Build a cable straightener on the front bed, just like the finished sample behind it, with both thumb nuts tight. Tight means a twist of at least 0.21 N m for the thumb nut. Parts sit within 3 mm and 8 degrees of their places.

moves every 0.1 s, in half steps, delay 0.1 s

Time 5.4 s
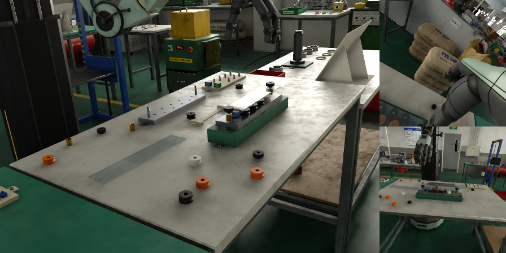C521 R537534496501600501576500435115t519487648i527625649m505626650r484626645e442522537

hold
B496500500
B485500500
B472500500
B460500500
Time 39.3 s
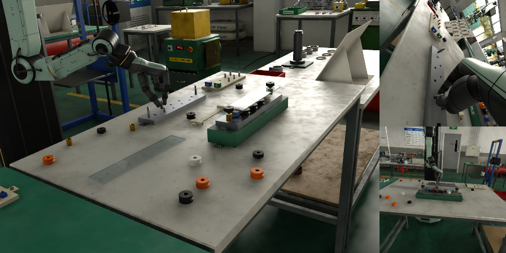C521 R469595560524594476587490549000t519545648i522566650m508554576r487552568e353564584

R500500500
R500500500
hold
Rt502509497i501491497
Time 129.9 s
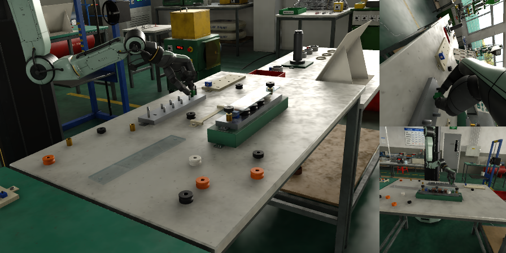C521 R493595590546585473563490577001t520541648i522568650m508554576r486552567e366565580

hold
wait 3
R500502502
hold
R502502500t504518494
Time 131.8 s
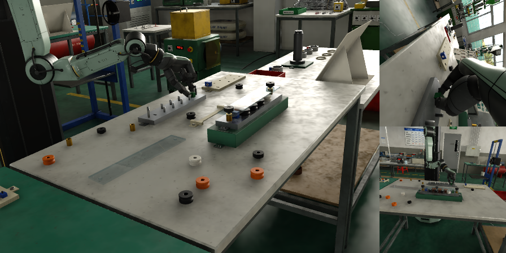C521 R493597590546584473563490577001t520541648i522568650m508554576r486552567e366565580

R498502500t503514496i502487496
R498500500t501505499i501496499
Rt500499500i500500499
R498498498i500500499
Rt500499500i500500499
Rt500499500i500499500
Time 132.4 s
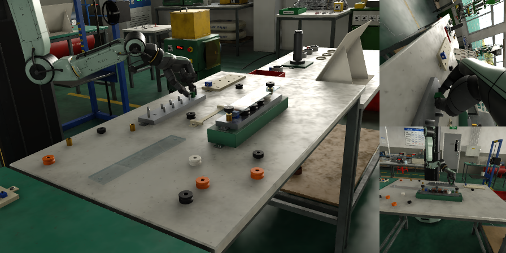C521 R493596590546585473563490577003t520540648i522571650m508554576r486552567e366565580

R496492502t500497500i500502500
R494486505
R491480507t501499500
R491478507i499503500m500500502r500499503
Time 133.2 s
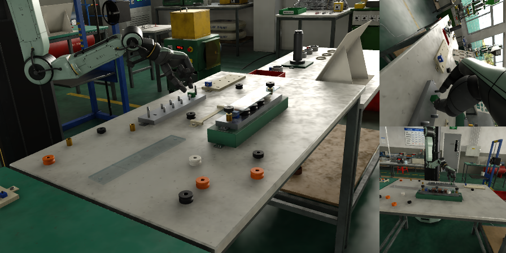C521 R491592591546585473563490577007t520537649i521576650m508552581r486550573e365565580

R500498500t500498500i500501500r500498505
R498490504t499495500i499505500r500499503
R495478509t500492500i499508500m500500503
R493468513500502500500t500492500i499508500m500500502r500500501
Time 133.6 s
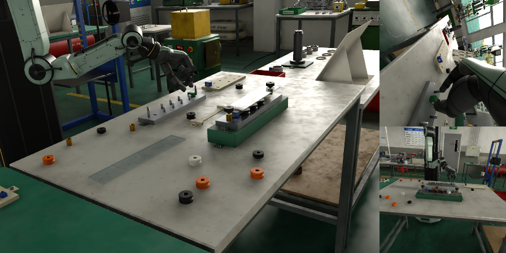C521 R490590592546585473563490577012t519534649i520578650m508552588r486549579e365565580

R494464517502506502500
R504476518502516502500t500497500
R512492521504526502500
R517498522504530502500
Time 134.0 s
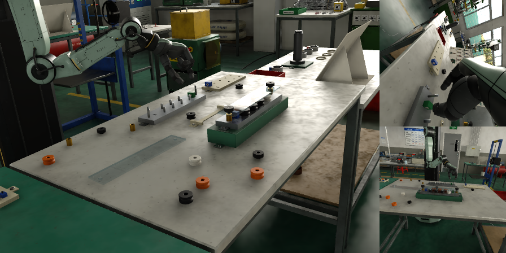C521 R490585595542585470570490570022t519527649i520585650m508552590r486549580e366565580

R517498522504532502500
R514498520504532502500
R512498521504530500500
R514498520504530500500
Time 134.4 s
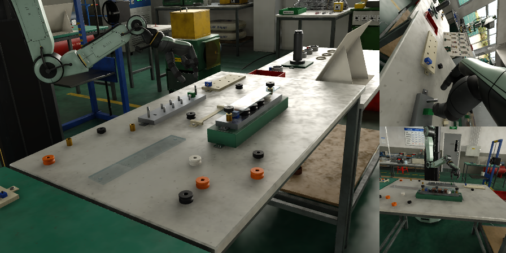C521 R494584600533587464585489551023t519527649i520585650m508552590r486549580e371564582

R514500520504530502500
R516498520506530501500
R516500520506530501500
R516500520504530502500
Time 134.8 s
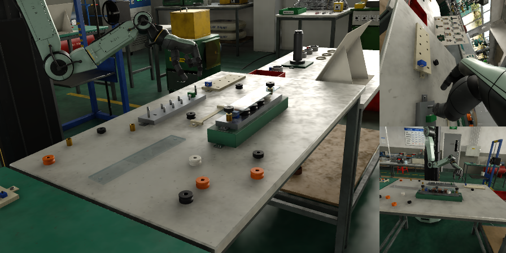C521 R497584604523589461595488529023t519527649i520585650m508552590r486549580e378563586

R516498520504532502500
R516498520504532502500
R516498520504530502500
R514498520504530502500
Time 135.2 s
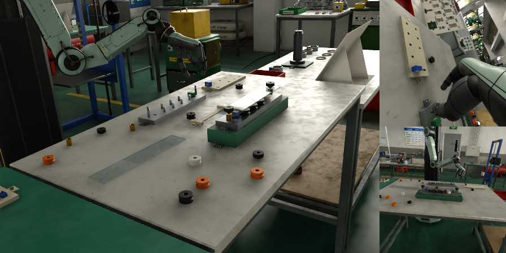C521 R500584609512591459599488504023t519527649i520585650m508552590r486549580e387561591

R514498518504530502500
R514498518504530502500
R514498518504530502500
R514498520504530502500
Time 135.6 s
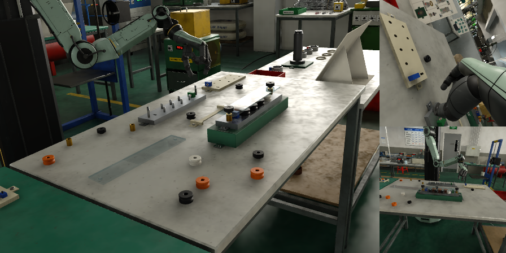C521 R503584613502592461597489480023t519527649i520585650m508552590r486549580e396557598

R516498520504530504500
R516498518504530504500
R516498518504532502500
R516498518504532502500
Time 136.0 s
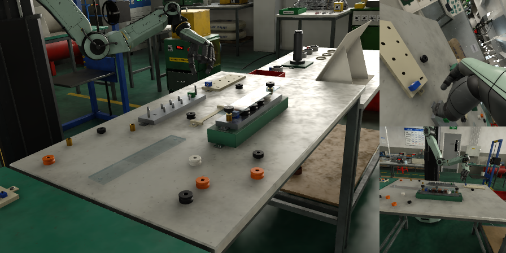C521 R506584617491593465590492457023t519527649i520585650m508552590r486549580e407551605

R516500518504528502500
R521512524504520500500
R524524530502510500500
R524530530502504500500
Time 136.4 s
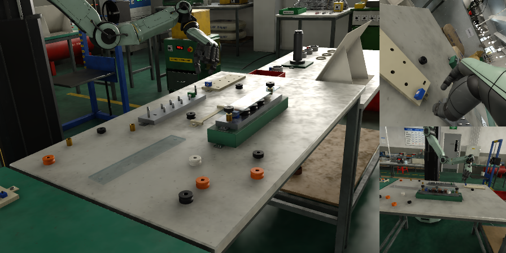C521 R510586622485594470580494440023t519527649i520585650m508552590r486549580e417543611

R519532524
R509524511
R502516502
hold
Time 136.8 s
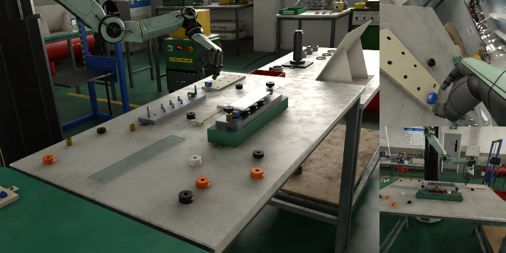C521 R513592626484594470579494439023t519527649i520585650m508552590r486549580e421538615

R498502500500500500500
hold
hold
R500508500
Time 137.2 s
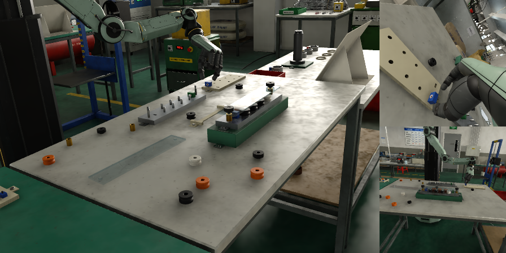C521 R513593626484594470579494439023t519527649i520585650m508552590r486549580e421538615

R500518500
R500522500
R500520502
R500512502
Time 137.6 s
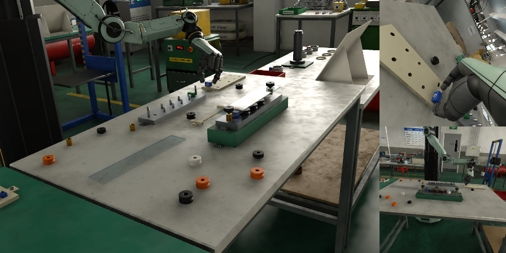C521 R513597626484594470579494439023t519527649i520585650m508552590r486549580e421538615

hold
hold
Rt500503500i500498500
Rt500506500i500495500
hold
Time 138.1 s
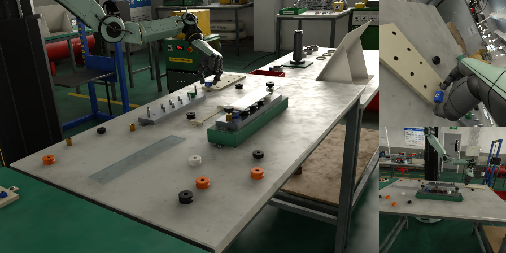C521 R513597626484594470579494439021t519528649i520584650m508552590r486549580e421538615

Rt500505500i500495500
Rt500504500i501495500
Rt500504500i501495500
Rt500504500i501495500
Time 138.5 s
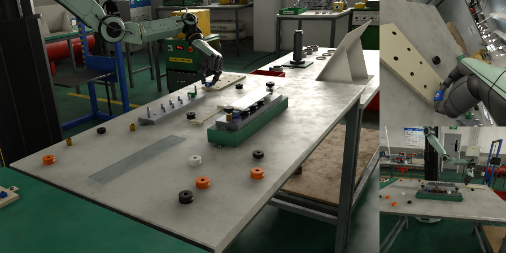C521 R513597626484594470579494439012t520534649i521578650m508552590r486549580e421538615

Rt500503499i500497499
Rt501510497i501490497m500500497r500500498
Rt502517494i503483494m500499496r500500496
Rt502520494i503481494
Ri503481494m500500496r500500496
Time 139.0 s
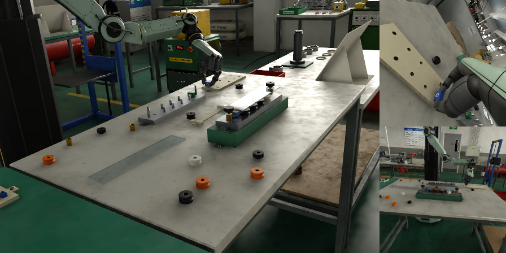C521 R513597626484594470579494439009t520536648i521576650m508552587r486549578e421538615

Rm500500496r500500497
Rm500500496r500500497
Rm500500496r500501497
hold
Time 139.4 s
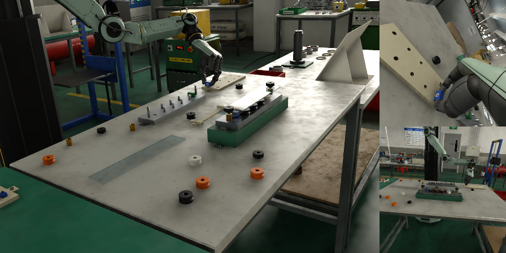C521 R513597626484594470579494439008t520536648i521575650m508552583r487549573e421538615

R500496500m500500496r500501497
R500492498
R500488498m500501497r500501497
R500484498
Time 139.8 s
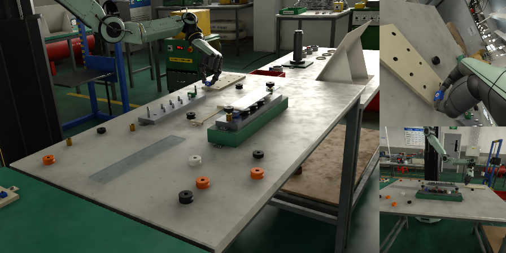C521 R513597626484594470579494439008t520536648i521575650m508552578r486550570e421538615

R500478500
R498474500m500501499r500501499
R498476500
R500482500
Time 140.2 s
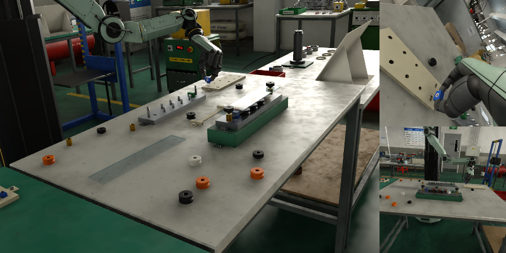C521 R513592626484594470579494439009t520536648i521575650m508553576r486551568e421539615

R500490500
hold
hold
R493492491
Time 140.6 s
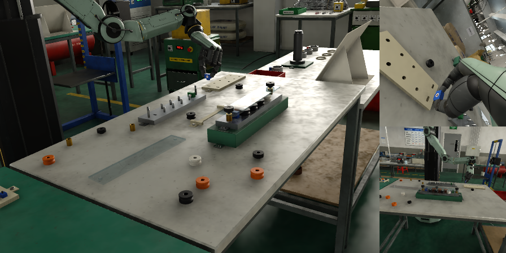C521 R513589626484594470579494440009t520536648i521575650m508554576r486552567e421539615

R483484478
R476476465
R473470457
R470474449
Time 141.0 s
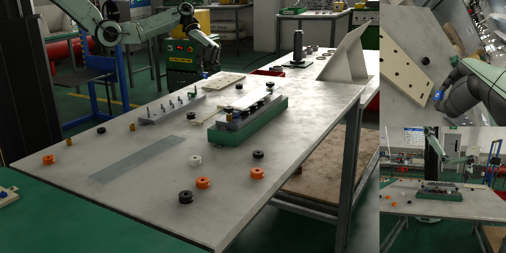C521 R510586622484594470579494440009t520536648i521575650m508554576r486552567e417542612

R465484440
R460492430
R457498424
R457500422
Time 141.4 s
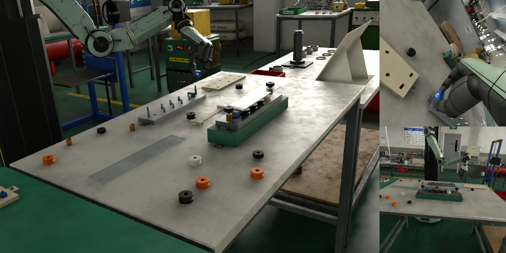C521 R502582609485594471579494440009t520536648i521575650m508554576r486552567e409550604

R457500422
R455500425500500500500
R455498425
R457498422
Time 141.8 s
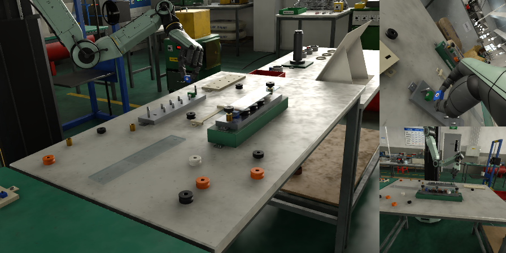C521 R492582591485595471580494440009t520536648i521575650m508554576r486552567e398557594

R457500422500502502500
R457502424
R457502426
R455500427
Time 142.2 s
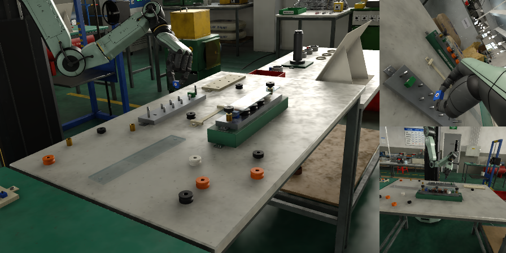C521 R482582574484595472579495439009t520536648i521575650m508554576r486552567e388561586

R455500427
R455502425
R457504426
R465512440
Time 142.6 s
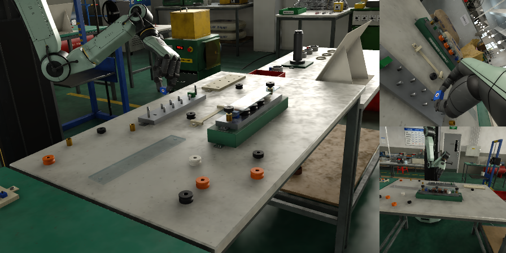C521 R472582558484595472579495439009t520536648i521575650m508554576r486552567e377564581

R475522457500500500500
R482526468
R487528475
R492526487
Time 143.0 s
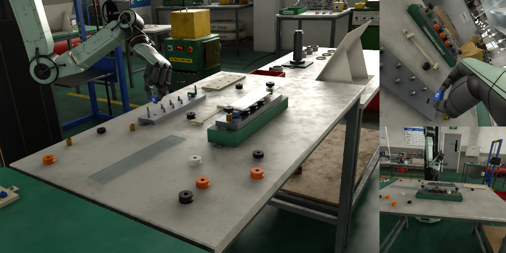C521 R466586547484595473579496439009t520536648i521575650m508554576r486552567e369565580

R496524496
R500518500
R500514500
hold
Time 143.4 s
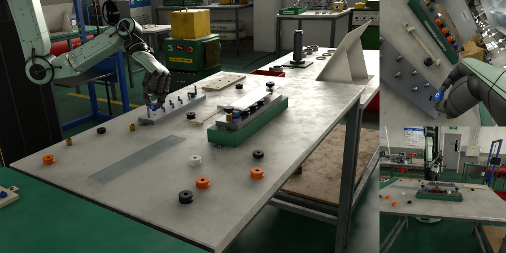C521 R465591545484595472579496439009t520536648i521575650m508554576r486552567e366565580

hold
R500500500500500498500
hold
hold
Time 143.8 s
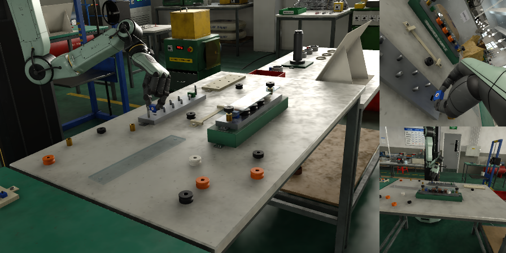C521 R465592545485595472579495439009t520536648i521575650m508554576r486552567e365565580

R500502500
R500506502
R500506502
R500506500
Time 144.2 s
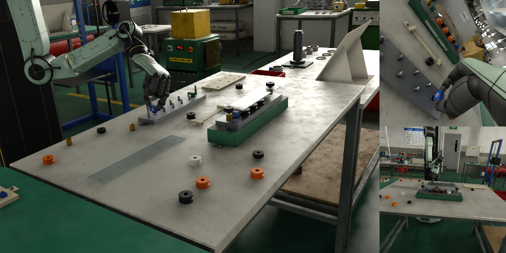C521 R465593545485595472579495439009t520536648i521575650m508554576r486552567e365565580

R500506500
R500506500
R500504500
R500504500
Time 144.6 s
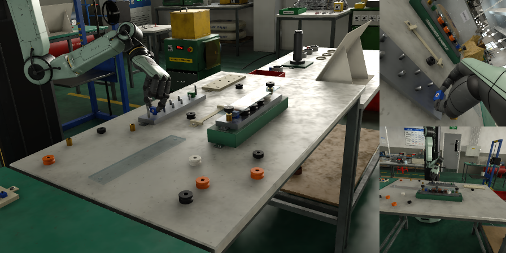C521 R465595545485595472579495439009t520536648i521575650m508554576r486552567e365565580

hold
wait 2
R500500500
R500502500
R500504500
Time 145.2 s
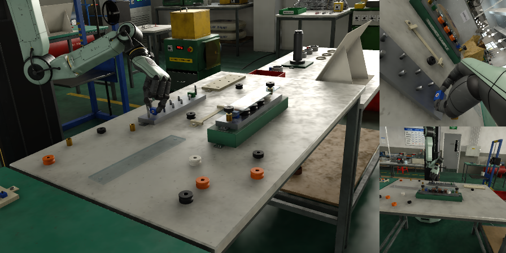C521 R465595545485595472579495439009t520536648i521575650m508554576r486552567e364565580

R500504500
R500504500
R500504500
R500504500
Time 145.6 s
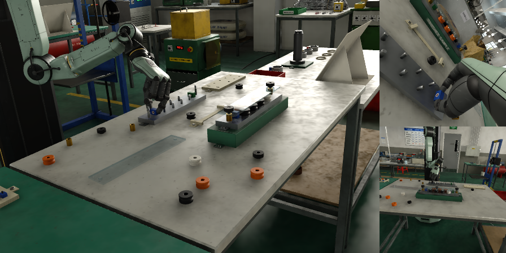C521 R465596545485595472579495439009t520536648i521575650m508554576r486552567e364565580

R500504500
hold
hold
Rt501510498i501491498
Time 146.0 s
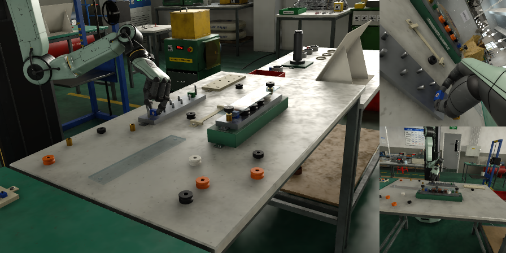C521 R465596545485595472579495439009t520536648i521575650m508554576r486552567e364565580

R500500500t500499500i500499500
Ri500501500
R500498500
Rt500500499i500501500
R500498500t500499500
R500494500t500495500i499505500m500500501r500500501
